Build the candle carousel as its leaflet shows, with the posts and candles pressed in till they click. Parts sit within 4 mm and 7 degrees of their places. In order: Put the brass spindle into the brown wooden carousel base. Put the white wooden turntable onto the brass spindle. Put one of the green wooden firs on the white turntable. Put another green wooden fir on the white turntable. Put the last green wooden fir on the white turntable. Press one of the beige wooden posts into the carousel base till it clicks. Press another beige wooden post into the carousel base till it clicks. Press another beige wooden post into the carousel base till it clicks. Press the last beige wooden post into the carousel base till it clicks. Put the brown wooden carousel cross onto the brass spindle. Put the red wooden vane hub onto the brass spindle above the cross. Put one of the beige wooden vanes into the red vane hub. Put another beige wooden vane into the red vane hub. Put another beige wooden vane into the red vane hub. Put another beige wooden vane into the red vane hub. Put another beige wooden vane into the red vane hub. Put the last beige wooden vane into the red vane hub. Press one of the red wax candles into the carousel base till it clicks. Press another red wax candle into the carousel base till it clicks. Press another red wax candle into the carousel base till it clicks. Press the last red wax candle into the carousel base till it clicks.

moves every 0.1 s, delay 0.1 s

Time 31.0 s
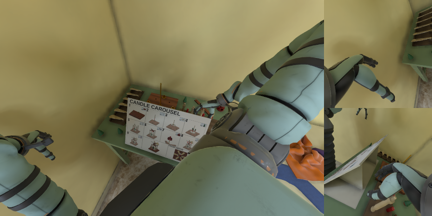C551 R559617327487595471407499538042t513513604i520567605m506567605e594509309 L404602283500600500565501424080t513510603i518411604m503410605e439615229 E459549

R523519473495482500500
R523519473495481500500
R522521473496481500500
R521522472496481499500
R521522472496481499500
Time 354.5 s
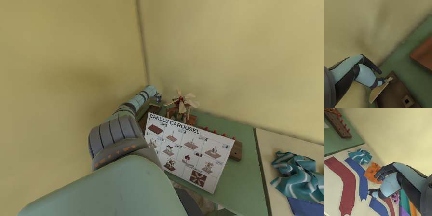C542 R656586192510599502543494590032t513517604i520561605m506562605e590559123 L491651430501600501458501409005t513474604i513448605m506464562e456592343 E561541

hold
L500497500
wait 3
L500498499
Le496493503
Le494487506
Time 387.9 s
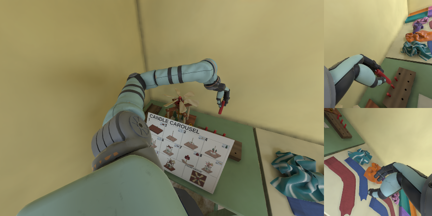C542 R656586192510599502543494590032t513517604i520561605m506562605e590559123 L571586344516595473413501450008t513472604i520450606m506452606e472561356 E561541

L484498520501504501500
L476497528501504501500e478495497
L471494533501504502500
L469492537
L468491539501500502500
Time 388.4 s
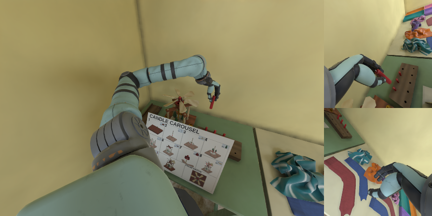C542 R656587192510599502543494590032t513517604i520561605m506562605e590559123 L563586353513595473411500455008t513472604i520450606m506452606e463558355 E561541

L468491539502499502500
L468492539502498502500
L466493539501497501500
L464494539502496501500e485494494
L463495539502496502500e490499496
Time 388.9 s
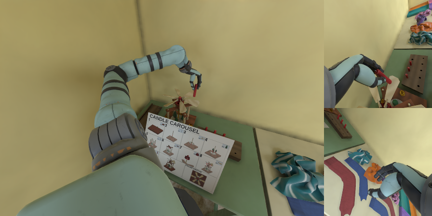C542 R656587192510599502543494590032t513517604i520561605m506562605e590559123 L546582375511596475411498454008t513472604i520450606m506452606e452550352 E561541

L463497538502496502500
L463500538502496501500
L462504538501495501500
L462509537501495502500
L464515534501496502500
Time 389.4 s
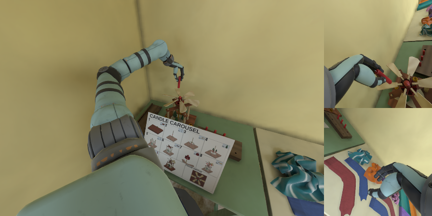C542 R656586192510599502543494590032t513517604i520561605m506562605e590559123 L526581397512597479415499448008t513472604i520450606m506452606e447551350 E561541

L467522528501497501500
L470530521501497500500
L474538513
L478545507501498500500
L482549501501499500500
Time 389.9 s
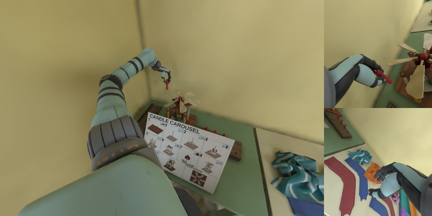C542 R656586192510599502543494590032t513517604i520561605m506562605e590559123 L507596414513597480418499442008t513472604i520450606m506452606e446560349 E561541

L485550495500500499500
L490550491500501499500
L494550488500502499500
L497548485500502499500
L499544482500502499500
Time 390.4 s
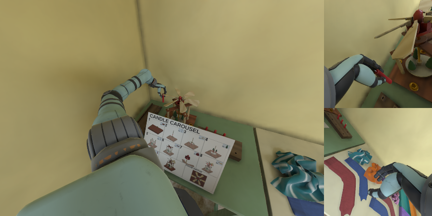C542 R656586192510599502543494590032t513517604i520561605m506562605e590559123 L500624411514597480418501443008t513472604i520450606m506452606e443577344 E561541

L502535480500503500500
L506525478501504500500
L509513478501505500500
L511504480501504501500
L509501484501503501500
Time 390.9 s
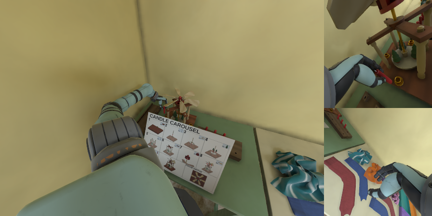C542 R656586192510599502543494590032t513517604i520561605m506562605e590559123 L503642401514597480414501448008t513472604i520450606m506452606e440587338 E561541

L506500490501502500500
L503499495500501500500
hold
hold
hold
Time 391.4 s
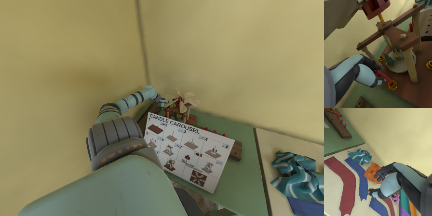C542 R656586192510599502543494590032t513517604i520561605m506562605e590559123 L506643396512597481413501451008t513472604i520450606m506452606e439587337 E561541

hold
L499499499501500500500
L499500499502500500500
L499500499502500500500
L499499499502500500500
L499499499502500500500
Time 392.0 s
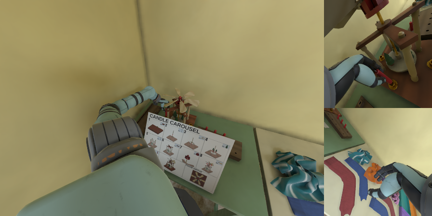C542 R656586192510599502543494590032t513517604i520561605m506562605e590559124 L506643396512598483413502451008t513472604i520450606m506452606e439588337 E561541

L499499499502500499500
L499499499502500499500
L499499498502500500500
L499500498502500500500
L499500498502500500500
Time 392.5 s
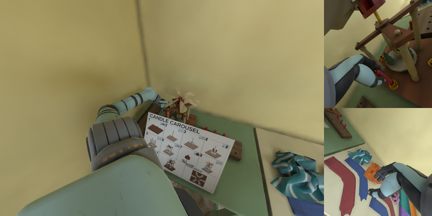C542 R656586192510599502543494590032t513517604i520561605m506562605e590559124 L506644396512598487413504451008t513472604i520450606m506452606e437588336 E561541

L499500498502500500500
L499501499
hold
hold
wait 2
L499498499501500500500
